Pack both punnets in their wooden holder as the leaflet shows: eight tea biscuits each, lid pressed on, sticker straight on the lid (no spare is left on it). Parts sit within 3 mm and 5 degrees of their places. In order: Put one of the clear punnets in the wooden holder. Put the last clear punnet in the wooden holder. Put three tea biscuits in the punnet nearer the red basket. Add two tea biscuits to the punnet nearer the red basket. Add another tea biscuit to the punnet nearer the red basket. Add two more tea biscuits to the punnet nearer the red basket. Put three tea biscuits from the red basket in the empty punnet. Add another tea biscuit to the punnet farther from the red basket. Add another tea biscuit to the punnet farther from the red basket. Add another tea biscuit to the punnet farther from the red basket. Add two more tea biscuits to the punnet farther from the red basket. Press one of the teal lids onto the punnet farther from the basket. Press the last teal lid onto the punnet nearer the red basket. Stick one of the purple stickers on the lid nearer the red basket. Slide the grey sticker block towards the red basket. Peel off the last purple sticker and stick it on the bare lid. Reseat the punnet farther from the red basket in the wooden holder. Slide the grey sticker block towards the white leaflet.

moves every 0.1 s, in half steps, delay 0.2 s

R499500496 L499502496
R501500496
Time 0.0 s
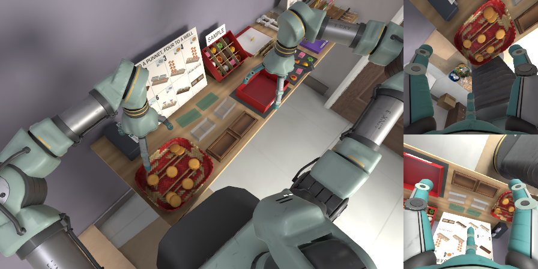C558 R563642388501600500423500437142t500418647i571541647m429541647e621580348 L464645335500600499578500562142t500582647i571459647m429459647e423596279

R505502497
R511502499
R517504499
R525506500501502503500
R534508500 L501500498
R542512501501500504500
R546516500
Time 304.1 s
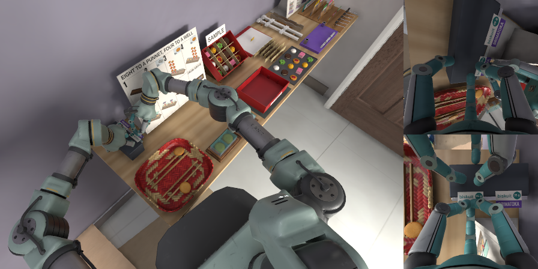C558 R442701378465584459462527588000t500493645i505502645m493504646e523639365 L432698366516589542486460591034t500517647i537478647m487493647e412647271

Lt500494500m506503500
Lt500494500m506503500
Lt500494500m504502499
Lt500498499i497502500m504502498
Lt500495496i492505498m508506494
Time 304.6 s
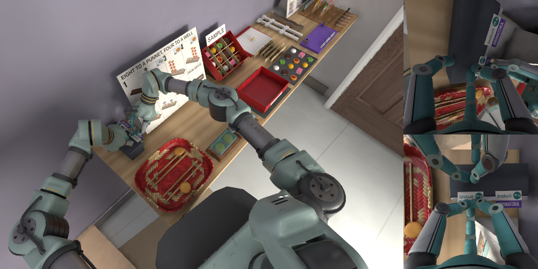C558 R442701378465584459462527588000t500493645i505502645m493504646e523639365 L432698366516589542486460591023t500509647i537478647m494496648e412647271

hold
Lt500493497i492505498m508506495
Li493505499
Lt500493497i492505499m509507495
Lt500495497i494504499m507507495
L506500502
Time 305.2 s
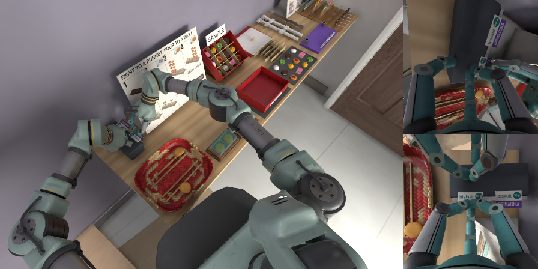C558 R442701378465584459462527589000t500493645i505502645m493504646e523639365 L432698365516589542486460591018t500506646i533480646m497495647e412647271

L506500502501500498500t500495498
hold
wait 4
L506494500
L505488497
L505484497
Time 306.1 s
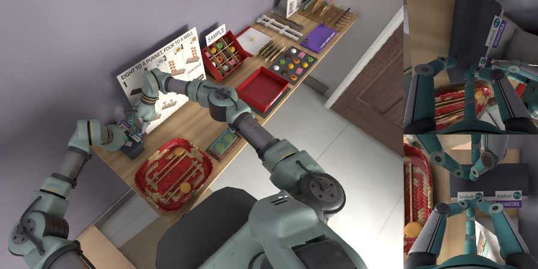C558 R442701378465584459462527589000t500493645i505502645m493504646e523639365 L431698365517589542485460591017t500506646i533480646m497495647e412647271

L505484497
L503490497t500494497i496503499m507508495
Lt500492496i496502499m508508494
Lt500498500i499501502m499503500
Li499500502
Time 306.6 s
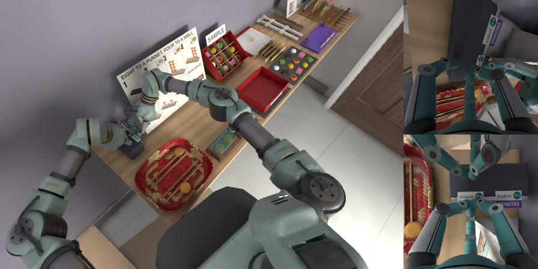C558 R442701378465584459462527588000t500493645i505502645m493504646e523639365 L432696365517589542486460591013t500506646i527485645m497495647e411646271

Li499501502
Li497502500
Li496502500
Li496502500
Li496502500
Li496502500
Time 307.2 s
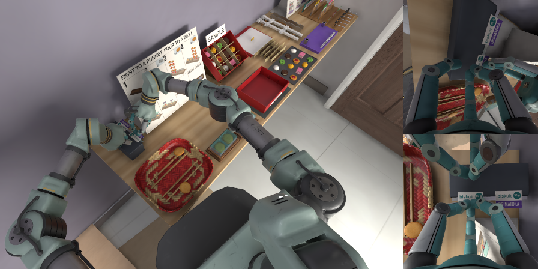C558 R442701378465584459462527588000t500493645i505502645m493504646e523639365 L432696365517589542486460591011t500507647i523487646m495495648e411646271

Li496502500
L503506499i496502500
L504512501i496503500
L506518502i496503500
L505520504i496503500
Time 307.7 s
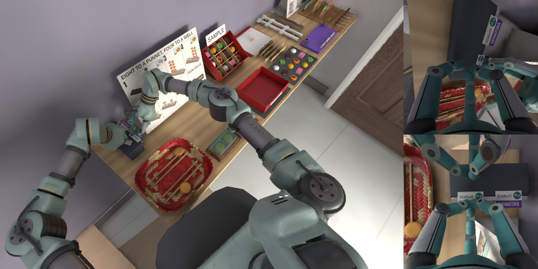C558 R442701378465584459462527588000t500493645i505502645m493504646e523639365 L432696365517589542485460591007t500507647i518490647m495495648e412646271

L506520502i496502500
L506518502i495502500
Li495502500
Li495503500
Li496502500
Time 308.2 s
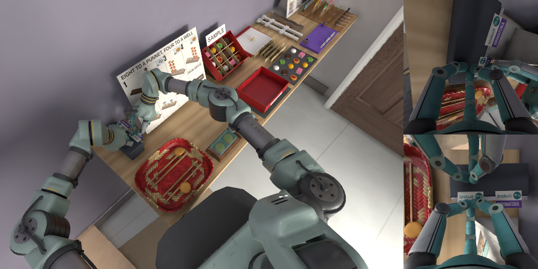C558 R442701378465584459462527588000t500493645i505502645m493504646e523639365 L432699366517589542485460591003t500507647i513493647m495495648e412648271

Li496502500
Li495502500
Li495502500
Lt500488494i487507492m514510491
L508502502t500478487i476513481m526516479
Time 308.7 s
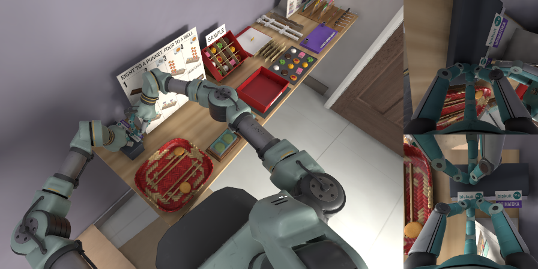C558 R442701378465584459462527589000t500493645i505502645m493504646e523639365 L432700366517589542485460591000t500507648i508496648m494495648e413648271

L509502505t500472480i469517471m533520469
L510500507t500472480i469517471m532520468
L510502507m532521468
L506504506i469517471
L504508501
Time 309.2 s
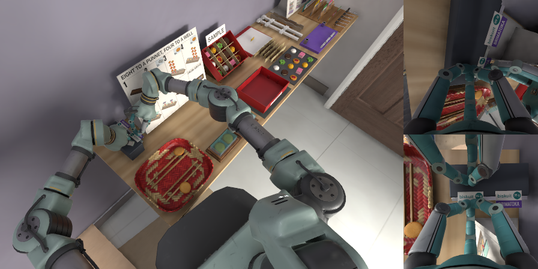C558 R442701378465584459462527588000t500493645i505502645m493504646e523639365 L433700367517589542486460591000t500505647i506497646m496495647e413648272

L502510501
L503512499
L503516499
L503518499
hold
Lm531520469
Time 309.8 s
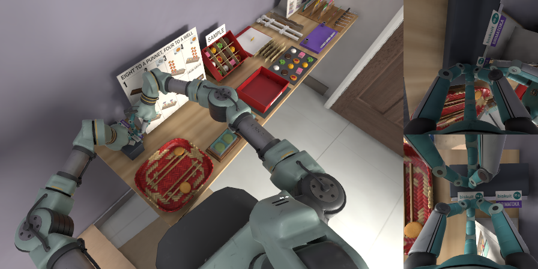C558 R442701378465584460462526589000t500493645i505502645m494504646e523640365 L434700367517589542486460590000t500505647i507497646m497496646e414648273

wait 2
R507498498t500520487i474486478m528483476
R507496498t500521486i473485476m529483474
hold
R508494501m529482474
R508492501
R508490502
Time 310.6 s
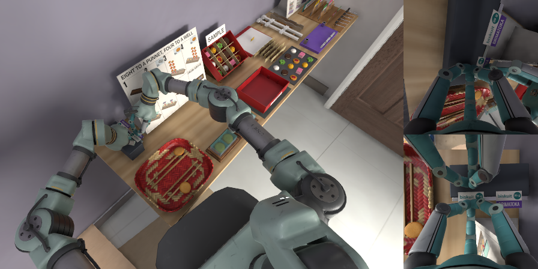C558 R442701377465584459462527589000t500494645i505503645m494504646e523639365 L434700367517589542485460590000t500505647i507497646m497496646e414649273

hold
R508488502
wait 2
L500520500
L500524500
L502526501
L502530501
Rm530481473 L502532501m531520470
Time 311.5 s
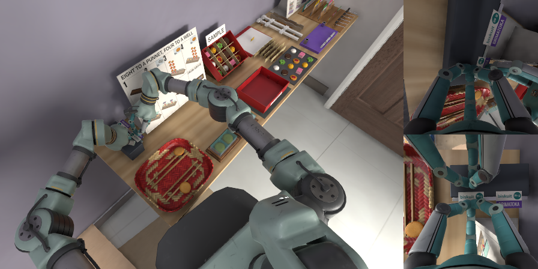C558 R442700377465585459462527588000t500494645i505503645m494505647e523639365 L434700367517589542486460590000t500505647i506498646m497496646e414649273

L500534500
hold
L500534500
Li469516472
Lt500472480
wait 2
R507488504
R509486505
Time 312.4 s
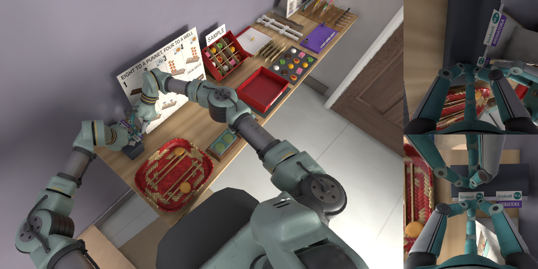C558 R442700377465585460462527589000t500495644i505503645m494505647e523639365 L434701367518589543486459590000t500505647i506498646m496497646e414649273

R509484505
R509484505
Rm530481472
hold
Ri473483476
hold
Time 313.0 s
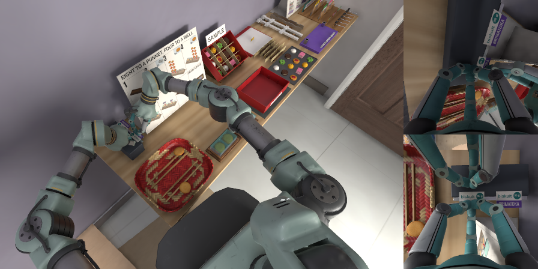C558 R442700377465585459462527588000t500495644i505504645m494506648e523639365 L434701367518589543486459590000t500505647i506498646m496497646e414649273

hold
Rt500517489i475486479m525483477
Rt500513492i479488484m519487484
R506492506t500511494i482490487m515489487
Rt500512493i481489486m517488486
